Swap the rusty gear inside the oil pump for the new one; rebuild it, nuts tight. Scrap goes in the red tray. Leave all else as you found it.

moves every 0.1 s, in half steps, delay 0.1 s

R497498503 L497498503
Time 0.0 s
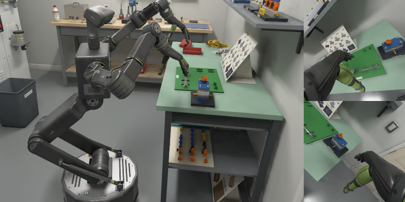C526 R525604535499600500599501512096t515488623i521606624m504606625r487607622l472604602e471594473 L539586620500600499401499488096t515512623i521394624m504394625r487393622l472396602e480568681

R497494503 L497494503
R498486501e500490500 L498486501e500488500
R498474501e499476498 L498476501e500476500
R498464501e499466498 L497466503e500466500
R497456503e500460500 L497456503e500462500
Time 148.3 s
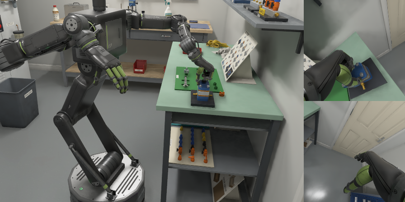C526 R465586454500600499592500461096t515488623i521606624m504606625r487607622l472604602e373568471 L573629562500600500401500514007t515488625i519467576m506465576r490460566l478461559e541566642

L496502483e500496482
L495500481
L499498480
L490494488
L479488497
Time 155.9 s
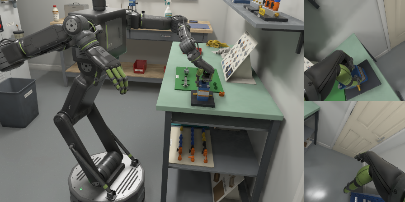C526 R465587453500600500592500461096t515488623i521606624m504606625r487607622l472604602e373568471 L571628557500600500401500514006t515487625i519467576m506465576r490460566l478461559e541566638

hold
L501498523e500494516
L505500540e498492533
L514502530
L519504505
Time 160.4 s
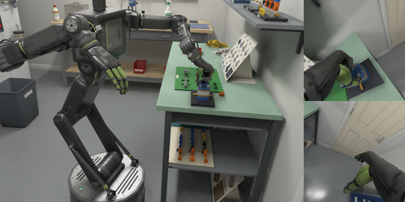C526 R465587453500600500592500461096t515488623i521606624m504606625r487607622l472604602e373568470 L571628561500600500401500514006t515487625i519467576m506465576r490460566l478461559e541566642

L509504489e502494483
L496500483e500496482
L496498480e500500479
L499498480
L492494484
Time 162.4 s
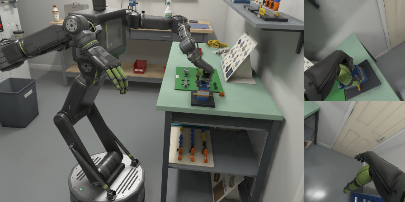C526 R465587453500600500592500461096t515488623i521606624m504606625r487607622l472604602e373568471 L571628557500600500401500514006t515487625i519467576m506465576r490460566l478461559e541566637

L501498523e500494518
L505498540e498492535
L514502530e500494521
L519504505e500502497
L508504491
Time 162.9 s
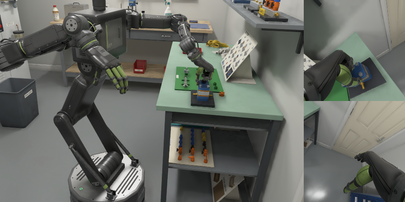C526 R465587453500600500592500461096t515488623i521606624m504606625r487607622l472604602e373568471 L572628562500600500401500514006t515487625i519467576m506465576r490460566l478461559e541565642

L496498483
L496498480
L499496480
L492494484
L485490497
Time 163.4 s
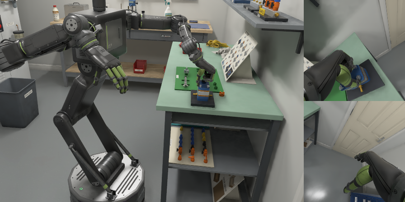C526 R465587453500600500592500461096t515488623i521606624m504606625r487607622l472604602e373569470 L573629558500600500401500514012t512493624i519467576m506465576r490460566l478461559e541566637

L485490523
L495494544
L511500538
L518506516
L511506488
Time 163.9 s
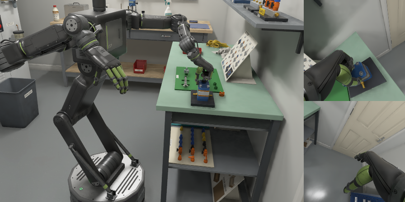C526 R465587454500600499592500461096t515488623i521606624m504606625r487607622l472604602e373569470 L572628563500600500401500514006t515487625i519467576m506465576r490460566l478461559e541566643

L500502472
L497498471e501498470
L501496476e501496473
L502494477e501496476
L502492483
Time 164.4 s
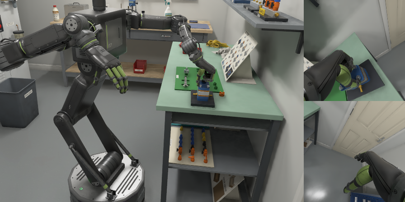C526 R465587453500600500592500461096t515488623i521606624m504606625r487607622l472604602e373569471 L573629557500600500401500514012t512493624i519467576m506465576r490460566l478461559e541566636

L489488496
L477490514
L482494538
L497498552
L514504538
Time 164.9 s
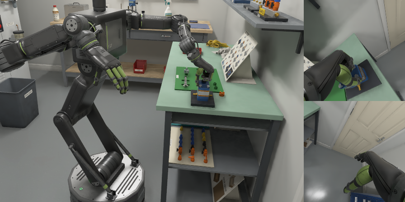C526 R465587453500600500592500461096t515488623i521606624m504606625r487607622l472604602e373569470 L570627560500600500401500514006t515487625i519467576m506465576r490460566l478461559e541565642

L520508512
L513506487
L499502474
L497498474e501496470
L502496477
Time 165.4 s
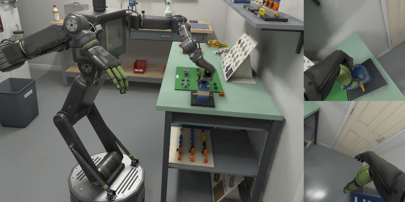C526 R465587453500600500592500461096t515488623i521606624m504606625r487607622l472604602e373568471 L573629560500600500401500514009t511490624i519467576m506465576r490460566l478461559e541566639

L502494477
L500494484
L487490497
L477488514
L484492537
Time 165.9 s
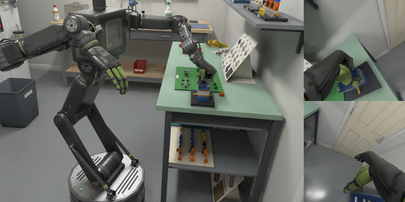C526 R465587453500600500592500461096t515488623i521606624m504606625r487607622l472604602e373568471 L571628556500600500401500514006t515487625i519467576m506465576r490460566l478461559e541565637

L497498549
L514506538
L522508513
L513506494
L500502482e502496480
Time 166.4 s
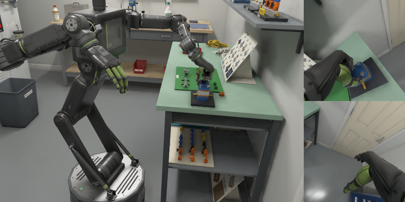C526 R465587453500600500592500461096t515488623i521606624m504606625r487607622l472604602e373568471 L573628563500600500401500514006t515487625i519467576m506465576r490460566l478461559e541566642

L495498481
L493498485
L497496490
hold
hold
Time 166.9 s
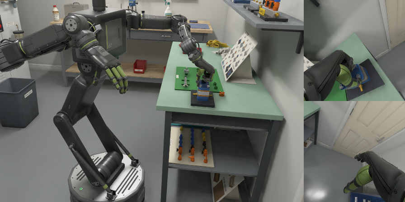C526 R465587453500600500592500461096t515488623i521606624m504606625r487607622l472604602e373568471 L572629559500600500401500514010t514491625i519467576m506465576r490460566l478461559e541566639

hold
hold
L493496504
L484494500
L484492500
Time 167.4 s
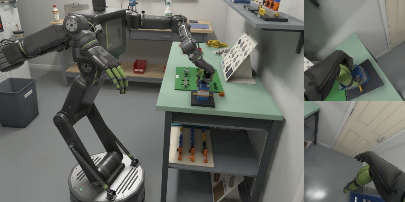C526 R465587453500600500592500461096t515488623i521606624m504606625r487607622l472604602e373568470 L571629559500600500401500514008t515489625i519467576m506465576r490460566l478461559e541566639

L487492503
hold
hold
hold
L500474503
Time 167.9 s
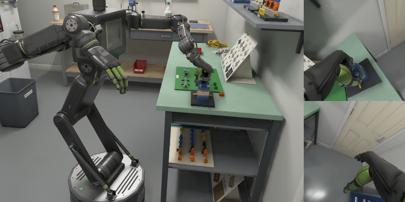C526 R465587453500600500592500461096t515488623i521606624m504606625r487607622l472604602e373568471 L569628559500600500401500514006t515487625i519467576m506465576r490460566l478461559e541565639

L499454508
L506454532
L512470555e495480551
L513484557
L509494542500502500500
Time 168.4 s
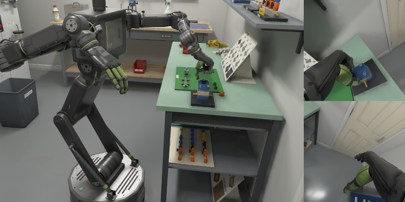C526 R465587453500600500592500461096t515488623i521606624m504606625r487607622l472604602e373568471 L571619566500600500401500514006t515487625i519467576m506465576r490460566l478461559e540560648

L504498523
L501498507
hold
hold
Lt501503500i501497517m500494520
